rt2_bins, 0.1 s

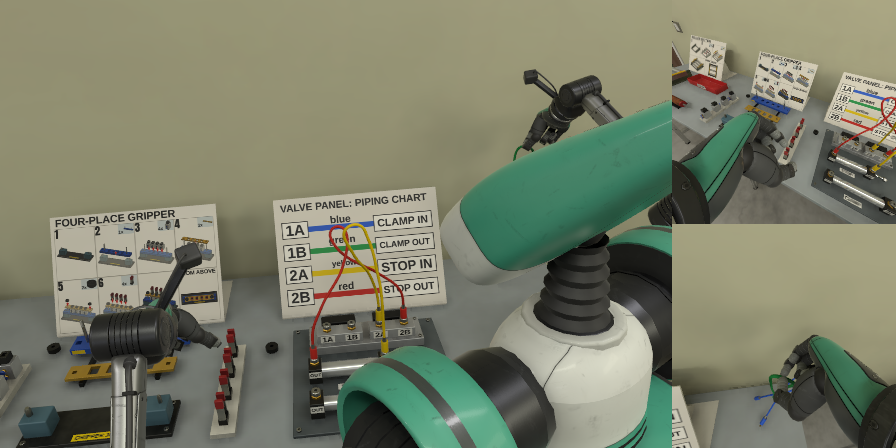R 558 -592 1225, 38 27 -89, 56 -83 -1, 0, tips 18 35 107, 19 52 109, 7 45 65, -10 42 58, -21 41 53. L 398 291 1193, 16 -62 -77, -97 -26 0, 14, tips 15 -26 124, 15 -67 125, 6 -43 74, -10 -40 66, -22 -40 59. Base. Camera -236 436 1673, 76 -46 -45, -54 -84 -6

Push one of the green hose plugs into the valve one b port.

0 128 129 140 130 125 132 255 128 129 127 128 127 127 128 128 128 128 129 127 128 128 128 128 128 128 128 128 128 217 128 128 128 128 128 128 128 128 128 128 128 128 128 128 128 128 128 128
